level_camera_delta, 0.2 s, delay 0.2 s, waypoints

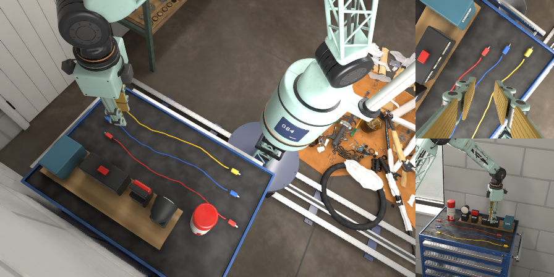R -176 700 401, 2 100 0, 7 0 100, 38. Camera 1825, 10 90 42, 99 -12 0

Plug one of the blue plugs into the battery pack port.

R470545533500528502500
